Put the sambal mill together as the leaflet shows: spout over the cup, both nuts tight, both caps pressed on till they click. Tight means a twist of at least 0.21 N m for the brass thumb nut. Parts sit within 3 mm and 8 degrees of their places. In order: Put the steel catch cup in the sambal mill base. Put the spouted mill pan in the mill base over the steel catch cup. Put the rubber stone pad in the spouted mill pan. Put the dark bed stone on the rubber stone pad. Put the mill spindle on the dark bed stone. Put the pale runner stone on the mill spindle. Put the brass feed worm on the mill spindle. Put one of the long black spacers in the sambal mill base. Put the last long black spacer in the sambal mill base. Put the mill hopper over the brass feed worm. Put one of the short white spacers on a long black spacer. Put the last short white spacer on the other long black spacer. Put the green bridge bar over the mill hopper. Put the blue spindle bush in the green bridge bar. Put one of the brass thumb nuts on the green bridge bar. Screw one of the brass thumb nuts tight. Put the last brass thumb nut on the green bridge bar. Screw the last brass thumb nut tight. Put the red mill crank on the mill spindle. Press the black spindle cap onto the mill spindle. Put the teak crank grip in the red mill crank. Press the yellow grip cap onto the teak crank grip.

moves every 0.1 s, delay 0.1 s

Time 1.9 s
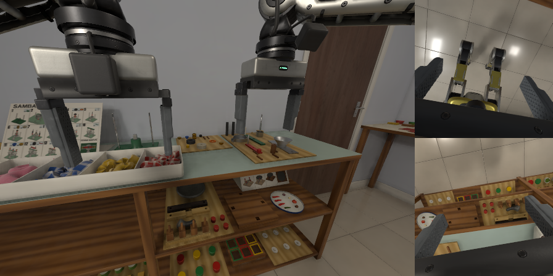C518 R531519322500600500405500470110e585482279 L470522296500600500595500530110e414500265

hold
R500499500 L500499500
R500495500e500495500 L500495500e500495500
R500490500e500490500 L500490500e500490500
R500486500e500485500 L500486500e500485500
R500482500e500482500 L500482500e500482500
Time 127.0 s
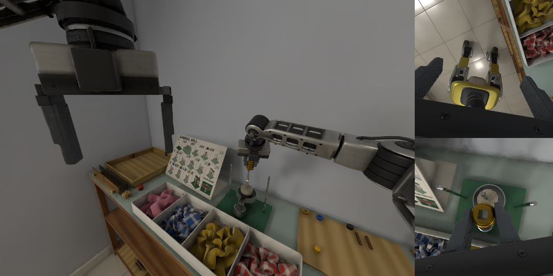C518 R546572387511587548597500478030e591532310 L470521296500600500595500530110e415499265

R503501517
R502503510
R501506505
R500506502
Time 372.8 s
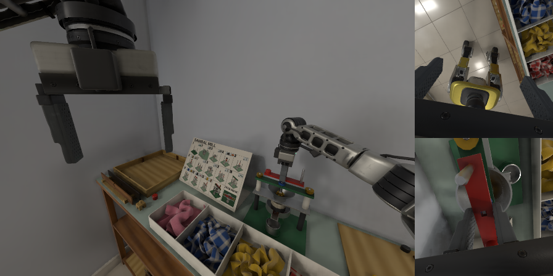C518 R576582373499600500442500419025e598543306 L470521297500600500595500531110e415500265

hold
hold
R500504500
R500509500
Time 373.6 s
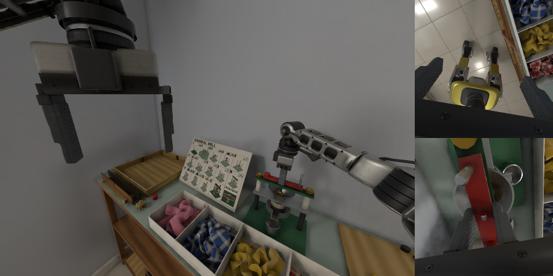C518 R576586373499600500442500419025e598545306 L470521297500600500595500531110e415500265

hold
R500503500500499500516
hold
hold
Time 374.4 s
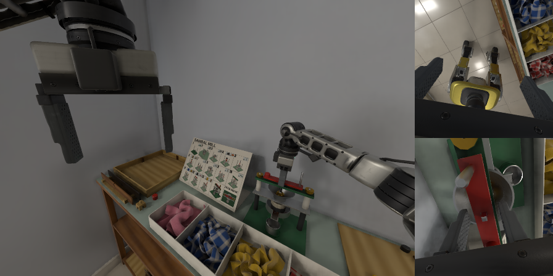C518 R576585373500600500443500418041e598545305 L470521297500600500595500531110e415500265

R505464498498492497500
R511457496497487495500
R520457493497484494500e498474500
R530463490497483494503e506472492
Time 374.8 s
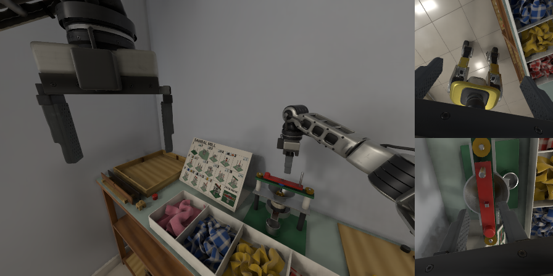C518 R579569372505600498456500410041e596539307 L470521297500600500595500531110e415500265

R540481487497483494500e514480487
R546500486498483494495e522494480
R547514486499483493500
R545522486499483493500
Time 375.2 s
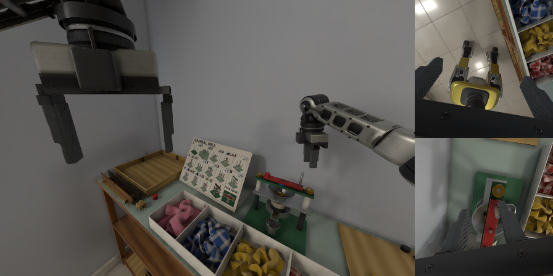C518 R598563366515599497481500402040e602531302 L470521297500600500595500530110e415500265

R543526486499483493500
R543528487500483493500
R543529487500482493500
R542530487500483493500
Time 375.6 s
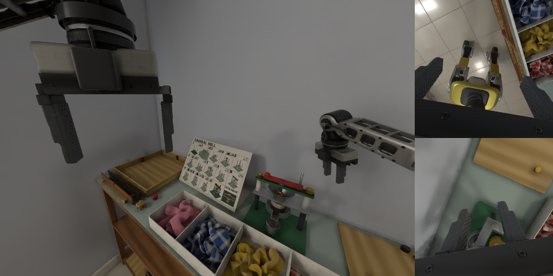C518 R617575360526597502507500400040e613536291 L470521297500600500595500530110e415500265

R542529488501483493500
R542528488502483494500
R541529487502483494500
R541529487503483494500
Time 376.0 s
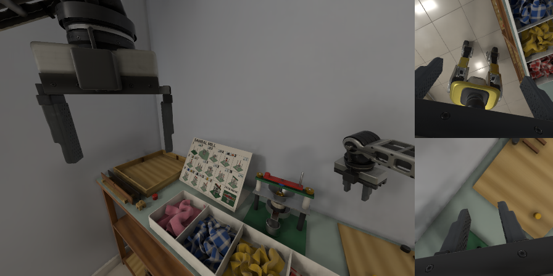C518 R636588355534593512533500406040e620540278 L470521297500600500595500531110e415500265

R541529487504483494500
R541528487504483494500
R542528487504483494500
R542528487504483495500
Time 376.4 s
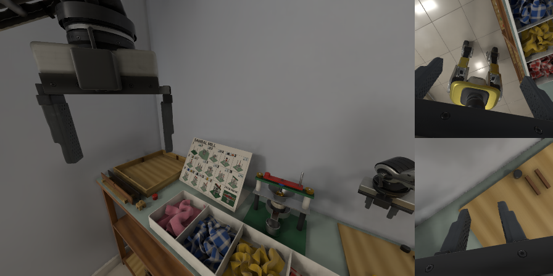C518 R654601349537589526557500418040e625542266 L470521297500600500595500530110e415500265

R540528488504483495500
R537526490505484496500
R531522492504487497500
R524516493503491497500
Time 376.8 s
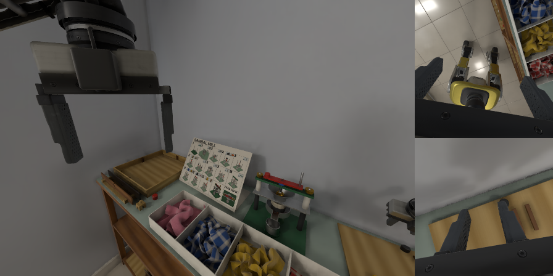C518 R672613344535585540575500434040e626541260 L470521297500600500595500530110e415500265

R517511496503493498500
R512508497502495499500
R506504498
hold
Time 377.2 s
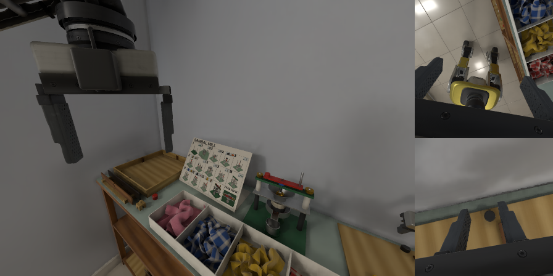C518 R679618343533582546581500442040e626542261 L470521297500600500595500531110e415500265

R500500500
hold
R500502500
R500511500
R501520501
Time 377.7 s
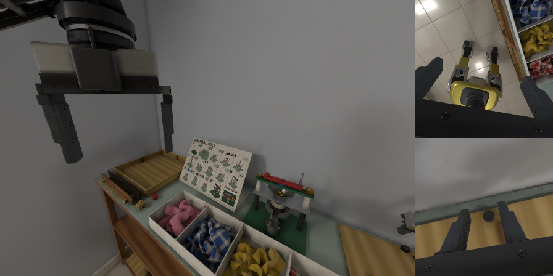C518 R679619343533582546581500442040e626542261 L470521297500600500595500531110e415500265

R501523501
R501523500
R501519500
R501514500
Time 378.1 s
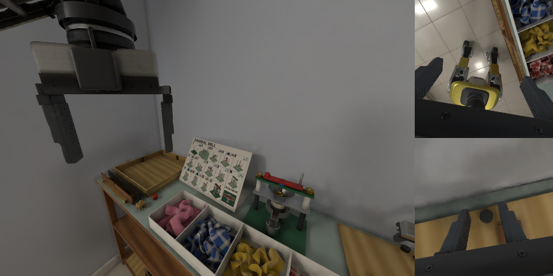C518 R679629343533582546581500442040e624544268 L470521297500600500595500530110e415500265

R500510500500500499500
R500507500
R500504500
hold
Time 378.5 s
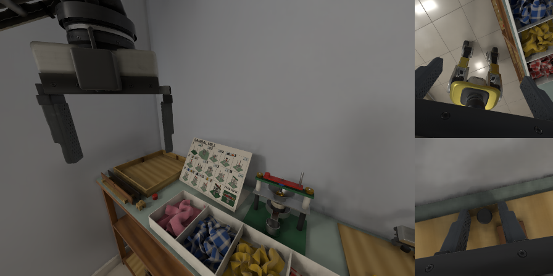C518 R679633343534582547581500442040e623545272 L470521297500600500595500530110e415500265

hold
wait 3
R501500499
hold
hold
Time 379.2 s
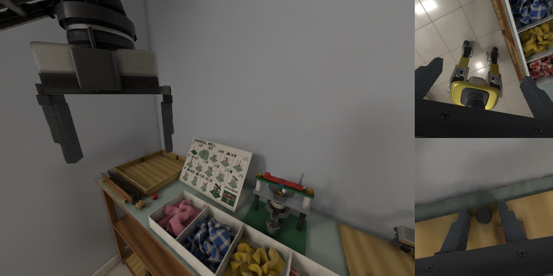C518 R679633343534582546581500442040e623545273 L470521297500600500595500531110e415500265

hold
R500500500500500500460
hold
hold
hold
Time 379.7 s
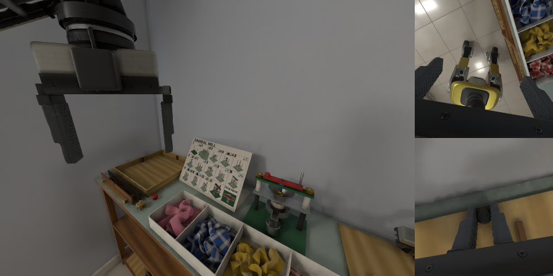C518 R679633343534582546581500442019e623545273 L470521297500600500595500531110e415500265

R499493500
R499481500
R494473501500500501500e507490478 Le500500500
R485470503e506488476
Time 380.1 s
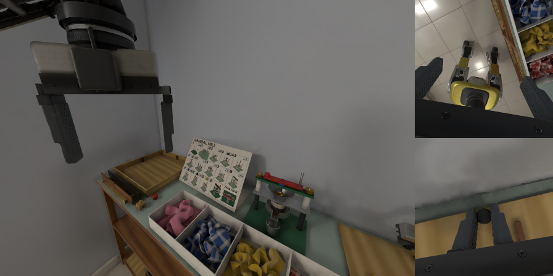C518 R679627343533582546581500442019e624544269 L470521297500600500595500531110e415500265

R478469505e505487477 Le499499499
R469467509
R462467509
R459466510
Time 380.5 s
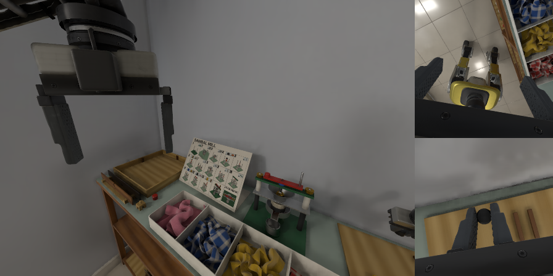C518 R667613345533582546581500442019e626539259 L470521297500600500595500531110e415500265

R459467510
R458467510500500500500
R458467510
R458468510
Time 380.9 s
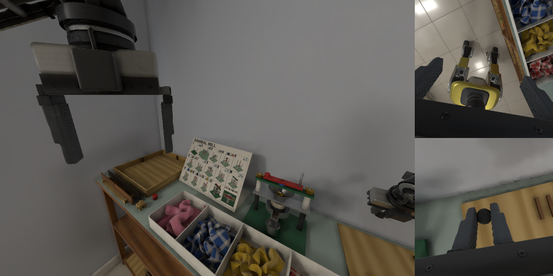C518 R649598349534582547581500442019e627536254 L470521297500600500595500531110e415500265

R458468509
R458468509
R459468510
R459468510
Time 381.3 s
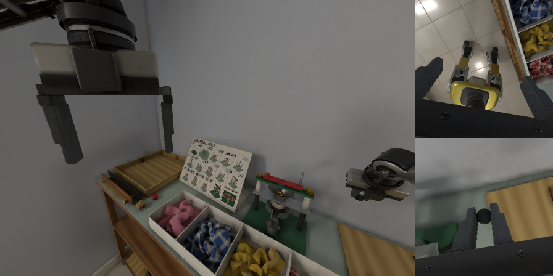C518 R630583353534582547581500442019e627536256 L470521297500600500595500531110e415500265

R459467510
R459467511
R458468511
R455472511
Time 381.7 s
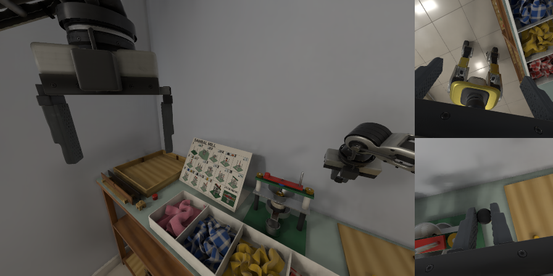C518 R612568357533582547581500442019e625538266 L470521297500600500595500531110e415500265

R453478511
R451488512e481502539 Le500501500
R450500512
R454513511
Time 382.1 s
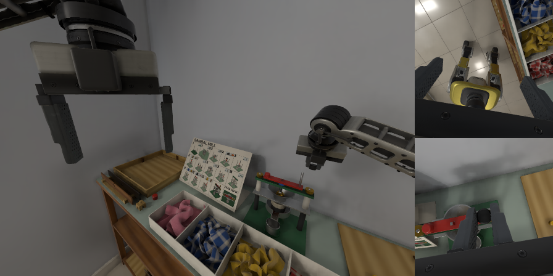C518 R590560362533582546581500442019e618540283 L470521297500600500595500531110e415499265

R461526509
R472527507
R480524504
R486518503
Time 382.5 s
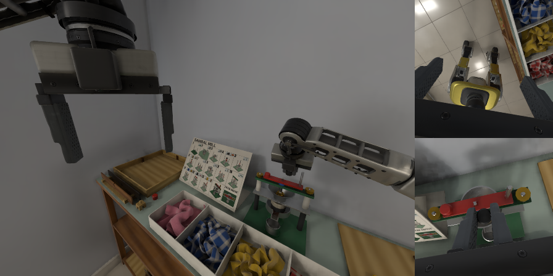C518 R575570365534582546581500442019e610543294 L470521297500600500595500530110e415500265

R491513502
R495507501
hold
hold
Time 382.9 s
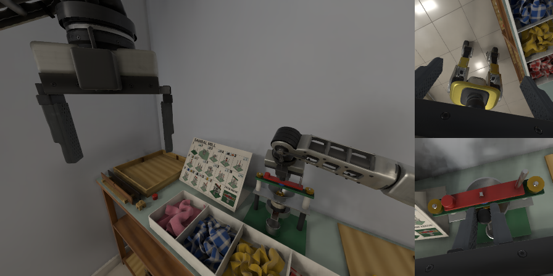C518 R571575366533582546581500442019e608545296 L470521297500600500595500530110e415500265

hold
R506500508
R512500516
R512500518
R509501514
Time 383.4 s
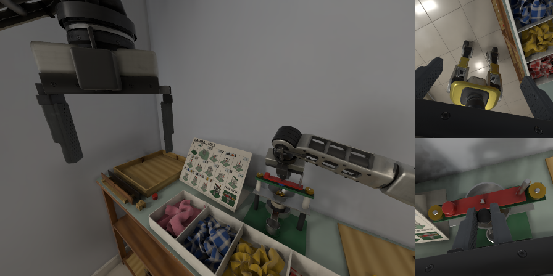C518 R574575370533582546581500442019e608545297 L470521297500600500595500530110e415500265

R506504509
R503507504
R501507502
R501505501
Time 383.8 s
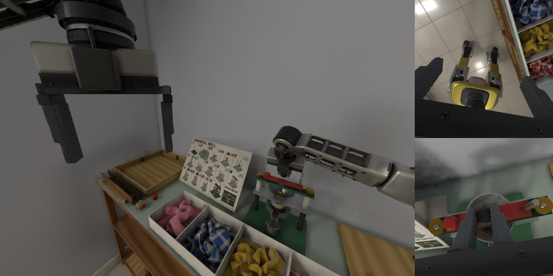C518 R577577374533582546581500442019e607545297 L470521297500600500595500530110e415500265

R500504500
R500503500
R501502500
R502501500
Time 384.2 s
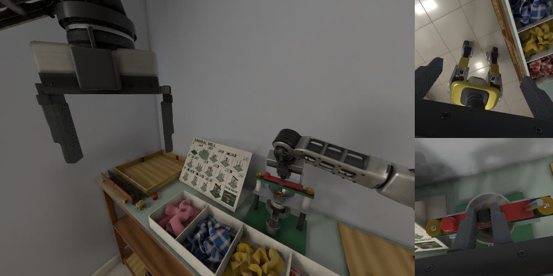C518 R577579374533582546581500442019e608546297 L470521297500600500595500531110e415500265

R500501501
R497501501
R498501499
R500500497
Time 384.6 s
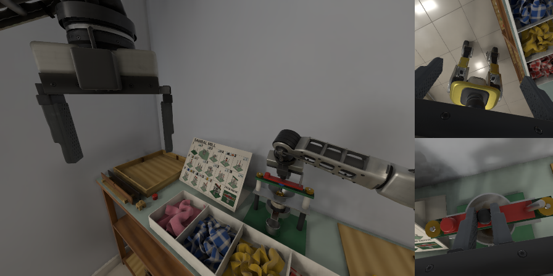C518 R577579374533582546581500442019e607546297 L470521297500600500595500531110e415500265

R501500499
R502501501
R501502501
R499502500
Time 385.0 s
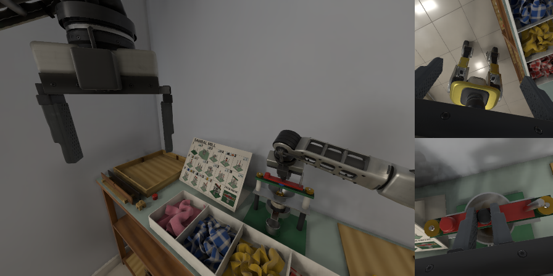C518 R577579374533582546581500442019e608546297 L470521297500600500595500531110e415500265

R499502500
hold
hold
hold
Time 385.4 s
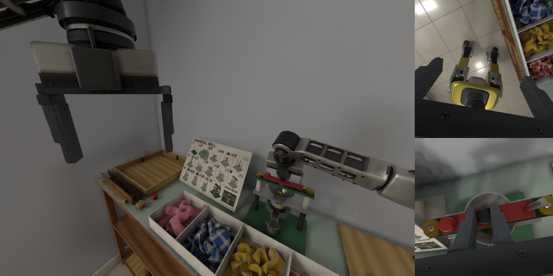C518 R577580374533582546581500442019e608546297 L470521297500600500595500530110e415500265

R500501500
R500503500
R500505500
R500505500
R500505500
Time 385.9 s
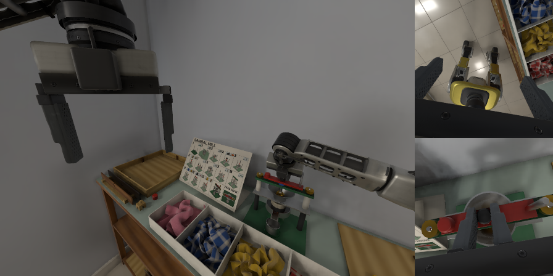C518 R577581374533582547581500442019e608546297 L470521297500600500595500531110e415500265

R501506501
R501507501
R501508501
hold
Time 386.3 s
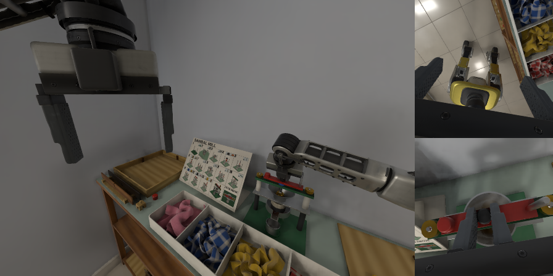C518 R577582375533582547581500442019e608547297 L470521297500600500595500530110e415500266

hold
R501505500
R500503500
R500500500
R500498500
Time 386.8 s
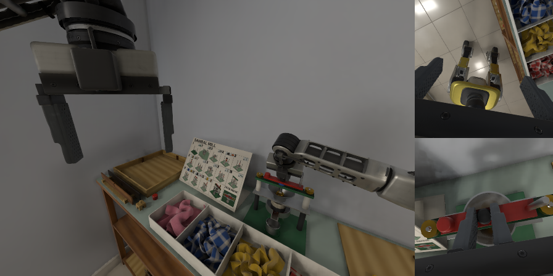C518 R577581374534582547581500442019e608547297 L470521297500600500595500531110e415500265

R500494500
R500491500
hold
R499497500
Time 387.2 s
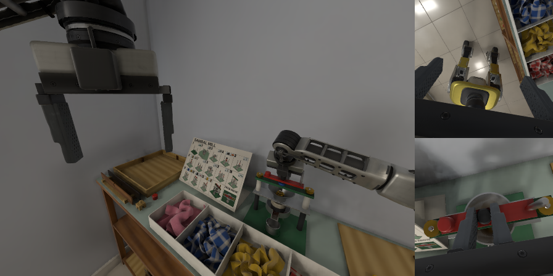C518 R577579374533582546581500442019e608546297 L470521297500600500595500531110e415500265

hold
hold
R500503499
R500506499
R500506499
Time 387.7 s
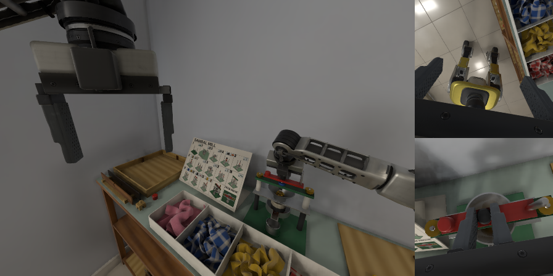C518 R577580374533582546581500442019e608546297 L470521297500600500595500530110e415500265

R500503499500500500515
R500501500
R500501500
hold
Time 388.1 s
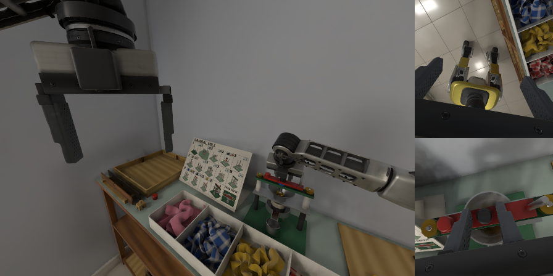C518 R577581374533582547581500442034e608547297 L470521297500600500595500530110e415500265

R500498500
R500487500
R501474499500502500500
R504463496499507500500e495486507
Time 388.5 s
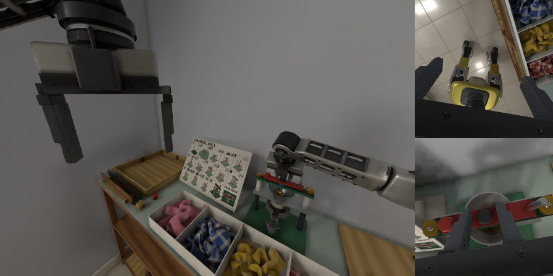C518 R577579374533582547581500442034e608546297 L470521297500600500595500530110e415500265

R510457492499513500511e494485507
R523464483499516501500
R535477475499516501500
R543490470500516500500
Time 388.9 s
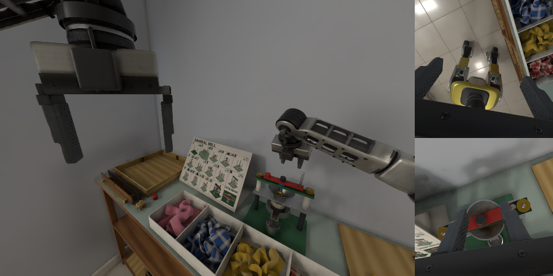C518 R582563370540583539570500429045e607541298 L470521297500600500595500531110e415500265

R544500468500516501500
R543511469499516501500
R541521471499516501500
R538529473499516501500
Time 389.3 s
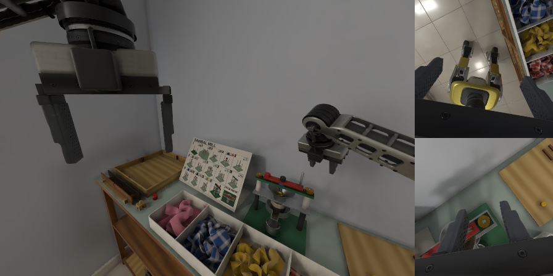C518 R602562356547583528551500414045e616540286 L470521297500600500595500530110e415500265

R536532474499516501500
R535534475499515501500
R535534475499516501500
R535534474500516501500
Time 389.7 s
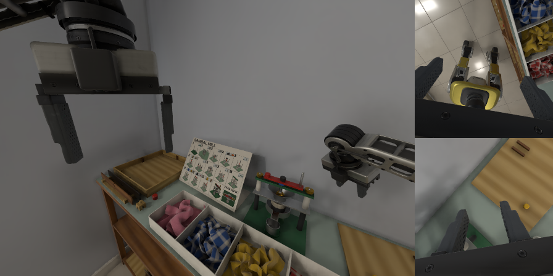C518 R618576345551584515529500404045e623540273 L470521297500600500595500531110e415500265

R535534474500516501500
R535533474500516501500
R535533474500515501500
R535533475500515501500e503499487
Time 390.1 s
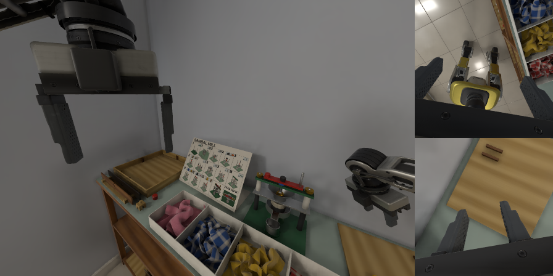C518 R634591334552585502504500400045e626538264 L470521297500600500595500531110e415500265

R534533475500516501500
R531531477500515501500
R529528480500513501500
R522522485501510501500
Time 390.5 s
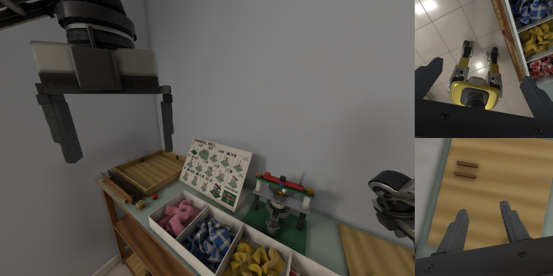C518 R649606323550586490480500402045e626537260 L470521297500600500595500530110e415500265

R515515489501507500500
R508508494
R503502498
hold
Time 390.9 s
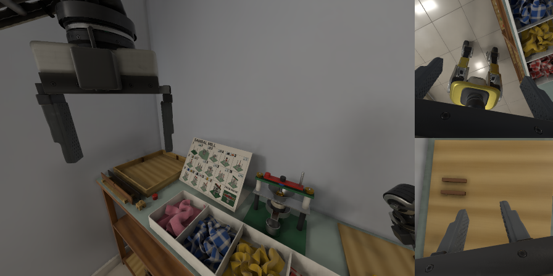C518 R657613318548586485469501405045e626537260 L470521297500600500595500531110e415500265

hold
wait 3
R499500501
hold
hold
